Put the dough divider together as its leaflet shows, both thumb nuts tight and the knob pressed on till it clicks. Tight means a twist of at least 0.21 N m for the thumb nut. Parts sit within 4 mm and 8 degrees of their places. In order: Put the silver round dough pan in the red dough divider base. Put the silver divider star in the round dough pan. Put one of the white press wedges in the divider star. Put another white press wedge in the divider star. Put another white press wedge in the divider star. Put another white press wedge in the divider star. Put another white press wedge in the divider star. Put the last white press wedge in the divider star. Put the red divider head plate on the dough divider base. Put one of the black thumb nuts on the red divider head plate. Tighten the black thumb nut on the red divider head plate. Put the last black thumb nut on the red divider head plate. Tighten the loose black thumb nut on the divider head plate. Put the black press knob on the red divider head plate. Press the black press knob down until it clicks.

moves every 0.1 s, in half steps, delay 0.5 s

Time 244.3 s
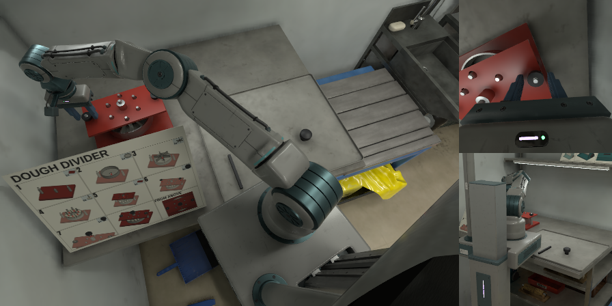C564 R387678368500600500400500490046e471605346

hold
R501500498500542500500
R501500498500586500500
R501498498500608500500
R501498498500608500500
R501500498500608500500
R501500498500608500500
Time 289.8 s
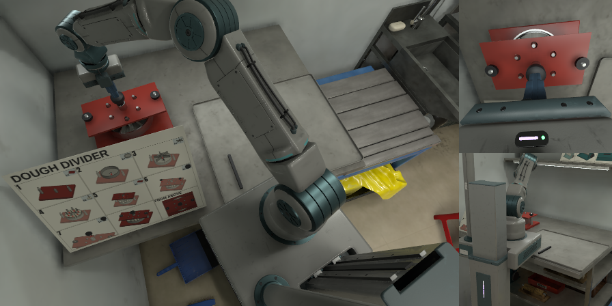C564 R412664378499600501592501540000e489576347

R510494500501500498540
R509492502501500498540
R504494501500500500523
R500500500
hold
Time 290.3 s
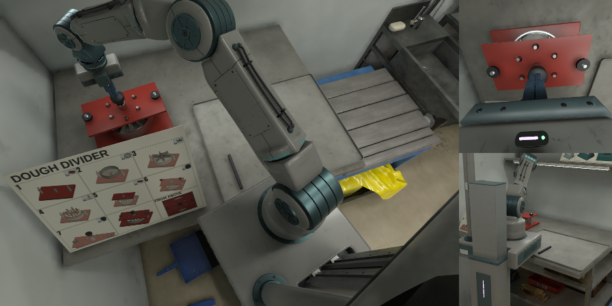C564 R411664378499600501592500540000e489576347

hold
R500528497500500500496
R500550497
R500544497498500499500
R498516499
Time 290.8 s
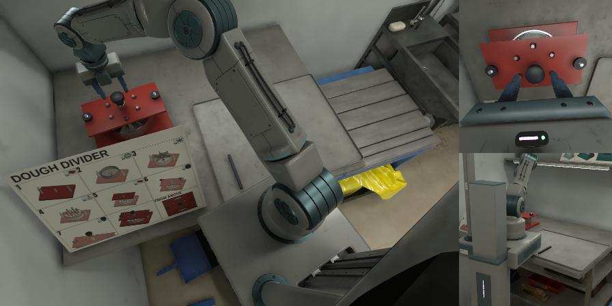C564 R412663379500600501592500540059e490575347

hold
hold
hold
hold
hold
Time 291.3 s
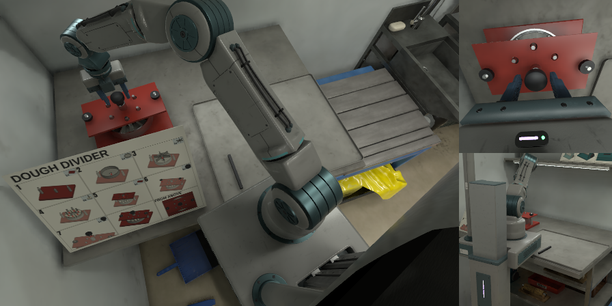C564 R412670378500600500592500540055e488578348

R502500501500500500460
R500500500500500500460
R500500500500500500460
R500500500500500500490
R500500500500500500490
R500500500500500500490
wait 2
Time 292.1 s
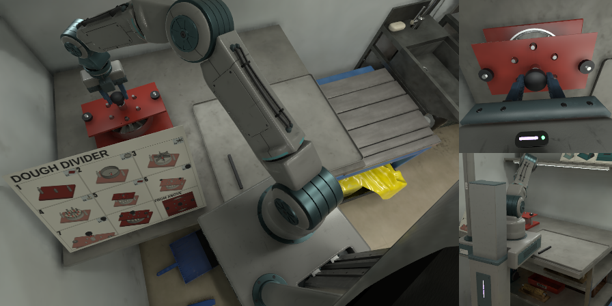C564 R412670378500600500592500540041e488578348

hold
hold
R500494500
R500490500
hold
hold
R500498500
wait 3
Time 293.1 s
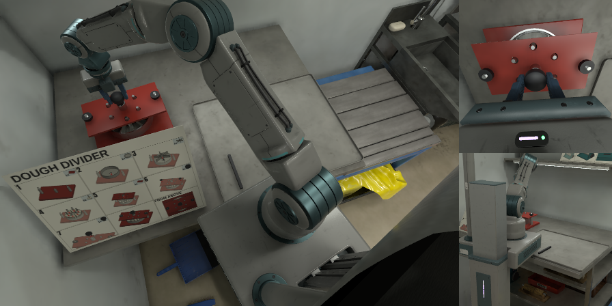C564 R412670378500600500592499540041e488578348

hold
hold
R502500501
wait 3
R502494501
R502486501
R500474503
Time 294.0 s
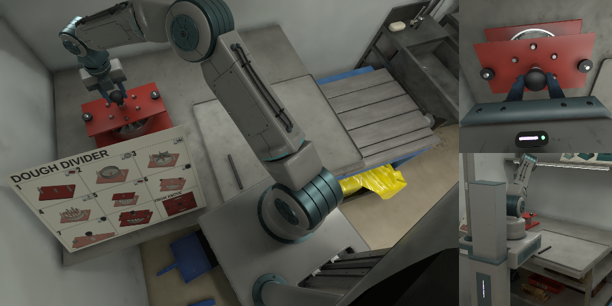C564 R412668378500600500592499540041e488577348

R500468500
R500468497
R500472497
R500476500
R499480502
R499486502
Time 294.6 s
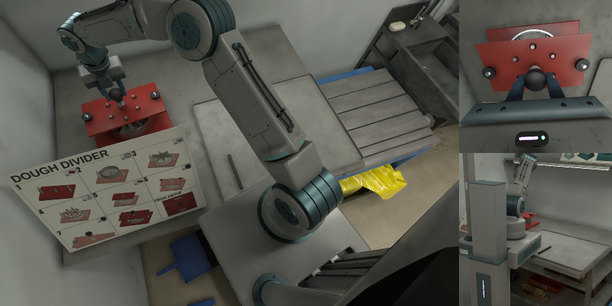C564 R413664378500600500592500540041e489576347

R500490500
hold
hold
hold
R501508498
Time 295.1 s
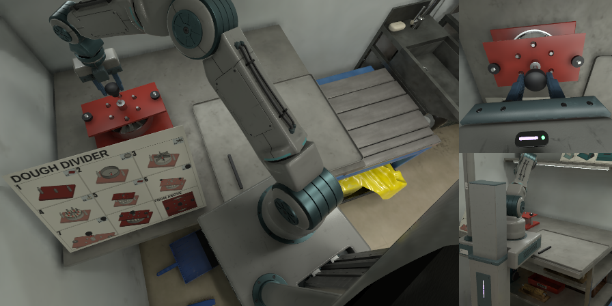C564 R412659378500600500592500540041e490574346

R503518500
R503526500
R502528501e500512513
R500526500
R500524500
R498518499
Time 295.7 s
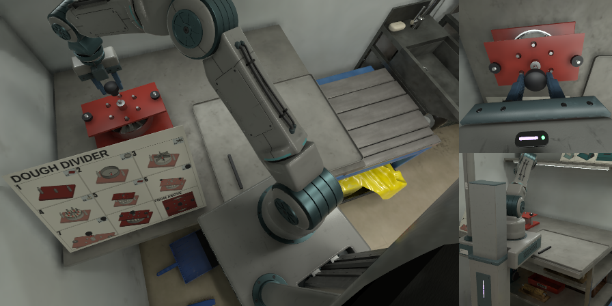C564 R412658378500600500592500540041e490573346

R500510497
hold
hold
hold
hold
